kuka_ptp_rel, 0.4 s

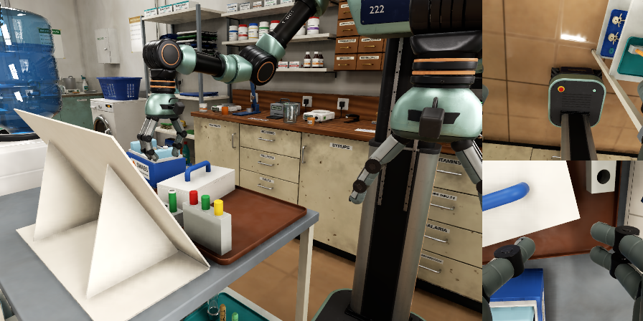R joints 24 27 72 25 -95 -1, 544 -442 1002, 6 0 -100, 99 -13 6, 47, tips 0 -33 146, 12 32 146, -12 32 147. L joints 42 -12 57 -9 -99 97, 619 131 1037, 0 0 -100, 0 -100 0, 126, tips 0 75 145, 12 -74 147, -12 -74 147. Torso joints 915. Base. Camera 1034 164 1201, -77 -57 -28, -60 80 0

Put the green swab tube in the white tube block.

R: PTP_REL {A1 8.64, A2 -12.11, A3 -9.34, A4 -12.41, A5 1.38, A6 0.11}
R: GRIP(47.4)
L: PTP_REL {A1 -0.04, A2 -0.01, A3 0.09, A4 -0.02, A5 -0.04, A6 -0.01}
